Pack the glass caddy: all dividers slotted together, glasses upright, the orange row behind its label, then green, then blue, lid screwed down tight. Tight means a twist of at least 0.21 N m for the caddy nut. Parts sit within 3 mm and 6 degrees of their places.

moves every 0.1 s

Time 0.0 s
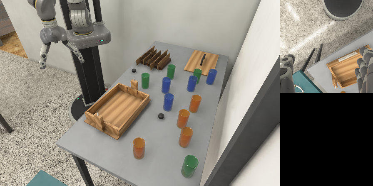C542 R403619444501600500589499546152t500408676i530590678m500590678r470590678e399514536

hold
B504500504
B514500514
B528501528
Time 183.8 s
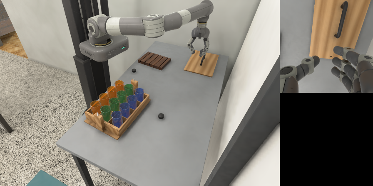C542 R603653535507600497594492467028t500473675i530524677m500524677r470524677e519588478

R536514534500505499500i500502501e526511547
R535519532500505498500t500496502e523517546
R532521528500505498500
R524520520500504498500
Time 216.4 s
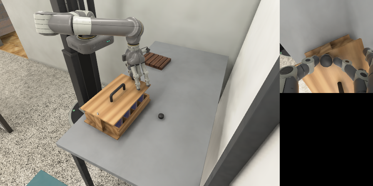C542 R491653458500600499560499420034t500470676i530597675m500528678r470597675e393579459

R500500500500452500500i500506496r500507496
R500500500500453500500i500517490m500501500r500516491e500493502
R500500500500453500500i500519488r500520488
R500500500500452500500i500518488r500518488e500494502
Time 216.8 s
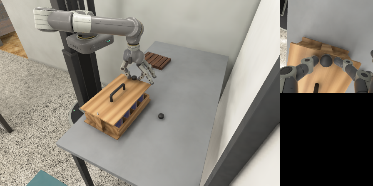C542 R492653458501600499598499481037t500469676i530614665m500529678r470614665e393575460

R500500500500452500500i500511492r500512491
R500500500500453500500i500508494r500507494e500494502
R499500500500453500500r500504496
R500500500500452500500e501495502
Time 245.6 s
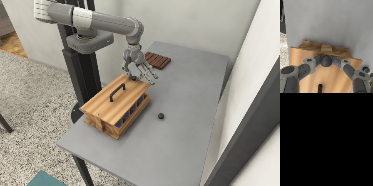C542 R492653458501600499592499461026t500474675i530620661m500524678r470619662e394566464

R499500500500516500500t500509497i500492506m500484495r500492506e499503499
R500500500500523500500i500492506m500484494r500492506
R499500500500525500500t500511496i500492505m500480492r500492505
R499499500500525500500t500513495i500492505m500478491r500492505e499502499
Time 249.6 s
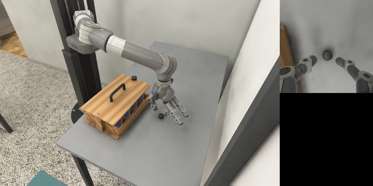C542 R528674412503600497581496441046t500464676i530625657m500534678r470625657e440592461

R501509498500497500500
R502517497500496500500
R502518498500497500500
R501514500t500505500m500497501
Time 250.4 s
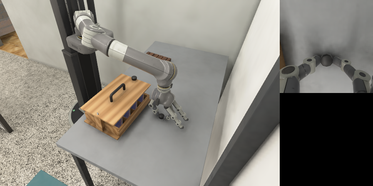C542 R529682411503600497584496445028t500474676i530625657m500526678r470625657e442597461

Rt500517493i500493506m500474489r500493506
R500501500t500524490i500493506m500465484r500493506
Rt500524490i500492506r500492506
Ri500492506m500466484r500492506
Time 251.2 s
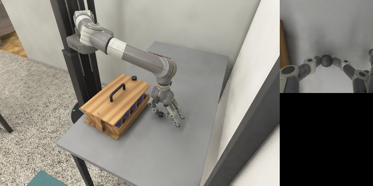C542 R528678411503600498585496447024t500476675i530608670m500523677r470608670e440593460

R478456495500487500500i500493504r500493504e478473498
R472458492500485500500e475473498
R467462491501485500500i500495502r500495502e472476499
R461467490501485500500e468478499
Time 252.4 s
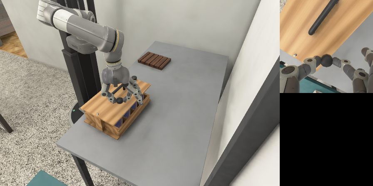C542 R474640397505600500599495513024t500476675i530594676m500523677r470594676e397568462

R451502488501486501500e471499506
R454511489501486501500
R460518491500487501500
R476519495500492500500
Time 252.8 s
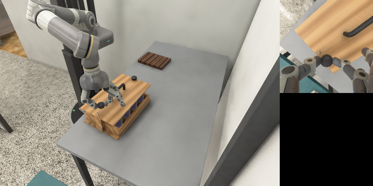C542 R454644392504600501594496534024t500476675i530594676m500523677r470594676e385569464

R490515498
R498509500
hold
hold
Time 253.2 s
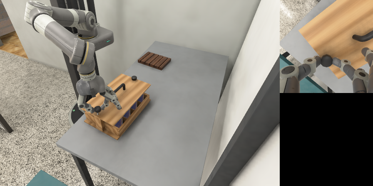C542 R451649392504600501593495536024t500476675i530594676m500523677r470594676e383571464

hold
hold
R499502498
R497505497
R497507498
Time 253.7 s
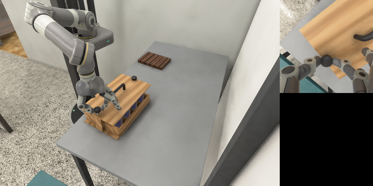C542 R451650391504600501593496536024t500476675i530594676m500523677r470594676e383571464

R499506499
R500505500
R500505500
R499504500
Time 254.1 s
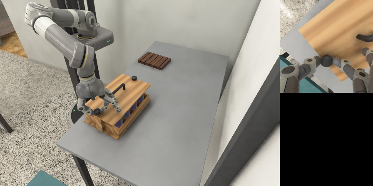C542 R450652391504600501593496536024t500476675i530594676m500523677r470594676e383573463

Re498504499
R500501500
hold
R500501500500503500500t500520492m500468486
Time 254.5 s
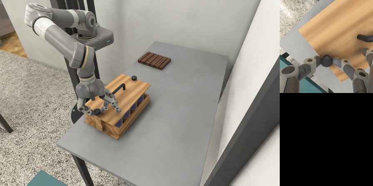C542 R450652391504600501593496536024t500476675i530594676m500523677r470594676e382573463

R500501500500519500500t500517494m500473490
R500501500500537500500t500514495i500500501m500478492e497501500
R500501500500545500500t500512496m500481493
R499501500500546500500t500511497m500483494e497501501
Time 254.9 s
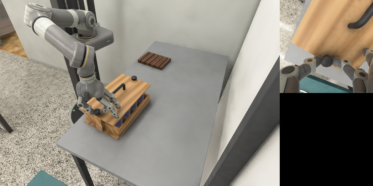C542 R450652391504600499599496490025t500476675i530595676m500524677r470594676e381573464

R499501500500546500500t500510497m500484495
R500501499500547500500t500509497e499501500
R499501499500547500500m500485495
R499501499500546500500e500500500
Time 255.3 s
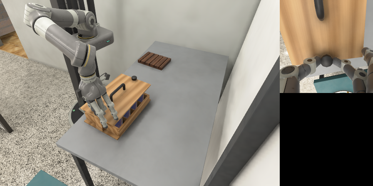C542 R450652391502600497569496428025t500475675i530594677m500524677r470594676e381573464

R499501499500546500500t500509498m500486496
R499501499500547500500e501502499
R499501499500548500500
R499502499500548500500t500509497e502502499
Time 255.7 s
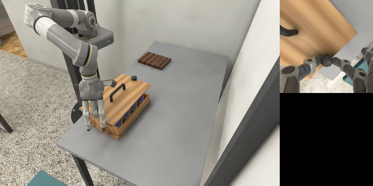C542 R450652391500600496505496400025t500475676i530594677m500524677r470594676e382573464

R499502499500549500500t500508497m500488496
R499501499500550500500t500507498m500490497e502503498
R499501499500550500500
R499502499500550500500t500508498e503503498
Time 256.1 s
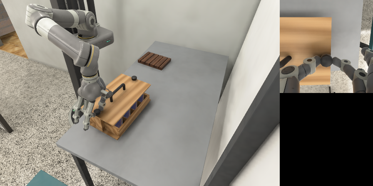C542 R450652391498600498436497423026t500474676i530594677m500524677r470594676e383574463

R499501499500551501500
R498501499500551501500e502504498
R498502499499551500500
R498502499499551500500
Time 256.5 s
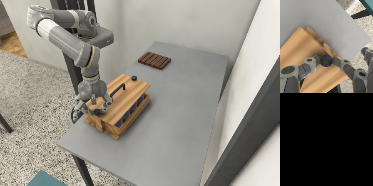C542 R450652391496600500401496490026t500474676i530594677m500523677r470594676e384575462

R498502499500551500500e501505498
R498502500500551500500
R498502500500551500500e499507497
R499501499501548501500t500506498m500493498e499511497
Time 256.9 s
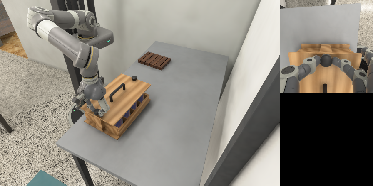C542 R450652391498600502421497562026t500474676i530594677m500523677r470594676e384577462

R499501500500533499500t500502499m500497499
R500501501498512498500t500499500m500501500
R500501501498486499500t500498500m500501500e498492503
R500501500499464500500t500497500m500503500
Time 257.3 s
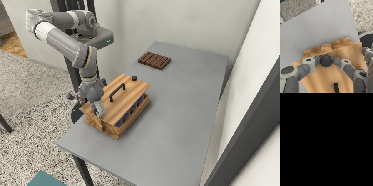C542 R450653391500600501435499576029t500472676i530594677m500525677r470594676e382577462

R501499500500454500500t500497500m500504500
R500499501500452500500t500497500i500504498r500504498e500497501
R500499501500452500500i500507496r500507497
R499500500500451500500i500517491r500515492e499499501
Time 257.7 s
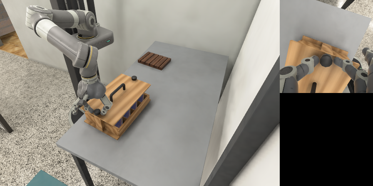C542 R450652391499600501403499523035t500470676i530596676m500528678r470596675e383575463

R500500500500452500500t500499500i500517490r500521488
R500500500500452500500i500516489m500501500r500518488
R500499500500452500500i500513490r500514490e500499500
R500499500501452500500i500510492r500508494
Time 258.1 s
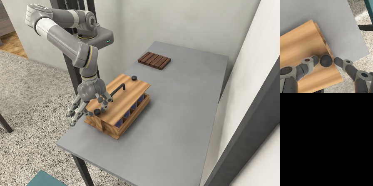C542 R450652391499600499418498443037t500469676i530617663m500529678r470619661e383574463

R499500500501452500500i500507495r500505496
R500500500500452500500e499499501
R500499500500453500500
R500500500500452500500i500501499r500503497e500500500
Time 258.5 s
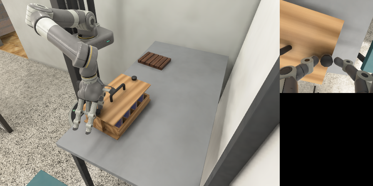C542 R450652391499600499478499402037t500469676i530624657m500529678r470622660e384573463

R501500500500452500500
R500501500500452500500e500500500
R500500499500452500500
R500500500500452500500e500500500
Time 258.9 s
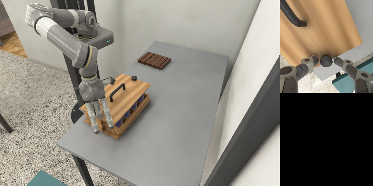C542 R450653390500600499550499413037t500469676i530625657m500529678r470622660e384573463

R500500500500452500500
R500500500500453500500e500500500
R500500500500453500500
R500501500500452500500t500503500m500498501r500503497e501499500
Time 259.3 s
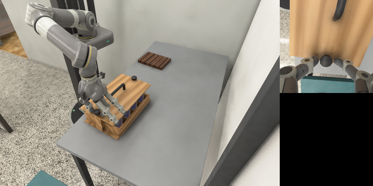C542 R451653391501600499595498470037t500469676i530625657m500529678r470622660e384572463

R500500500500452501500t500505500m500496501e501501500
R500500501500453501500t500505500m500496500
R500500501500467500500t500501500r500503497
R500499500500487500500t500506498i500496503m500489497r500501499
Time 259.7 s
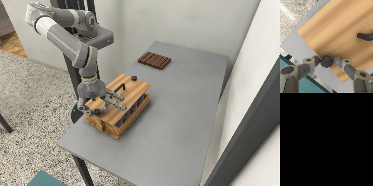C542 R451653391501600500594499534031t500472676i530625657m500526678r470621660e384572463

R500499500500498500500t500512496i500493506m500482494r500498502
Rt500514495i500493506m500478492r500494505
Rt500513496i500492506m500480493r500492506
Ri500492506m500481493r500492506
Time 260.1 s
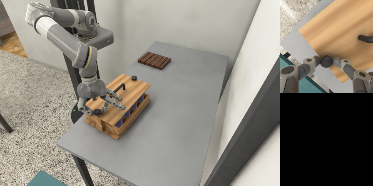C542 R451653391501600500593499536027t500474675i530617663m500524678r470615665e384572463

Rt500512497i500492506m500482494r500494504
Rt500511497i500492505r500494504
Ri500492505m500483494r500495503
Rt500510497i500492505m500484495r500495503
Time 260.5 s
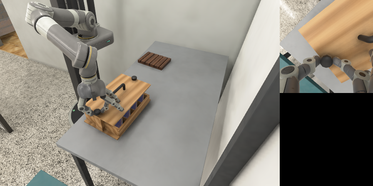C542 R451653391501600500593499535027t500474676i530608669m500525678r470608670e384572463

R500499500t500509497i500492505m500485495r500496502
Ri500493504m500486495r500496502
R500499500500506500500t500508497i500496502r500496502
R500499500500524500500m500486496r500496502e499502499
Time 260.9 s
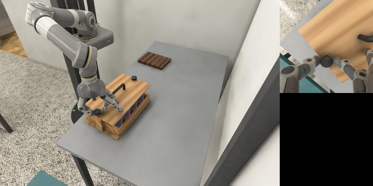C542 R451653391501600500595499532028t500474676i530599675m500525678r470602673e384572464

R500499500500541500500i500498500r500496502
R500499500500547500500r500496502e499501500
R500499500500547500500i500497501m500486495r500497501
R500499499500547500500e500501500
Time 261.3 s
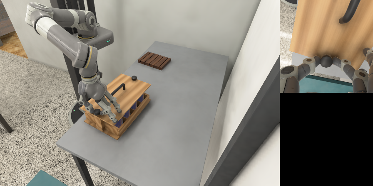C542 R451653391501600500594499467028t500473676i530596675m500525678r470598675e384572463

R500499499500548500500r500497501
R500498500500548500500e499501500
R499498500500548500500t500510497m500486495
R499498500500547500500t500511497m500485495e499501500
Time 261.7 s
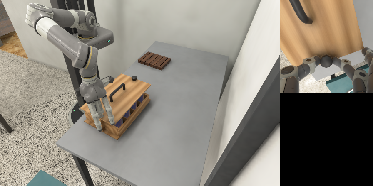C542 R451653391500600499547499412028t500473676i530595676m500524678r470595676e384573463

R499498500500547500500
R499498499500548500500e499501500
R499498499500548500500t500510497m500486495
R499499500500548500500e499501500
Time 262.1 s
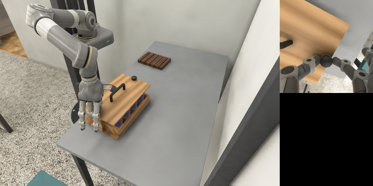C542 R450653391500600500476500403028t500473676i530595676m500524678r470595676e384573463

R500498500499547500500t500509497m500488496
R500498500500547500500e499502500
R499498500500548500500
R499498500500548500500e499502499
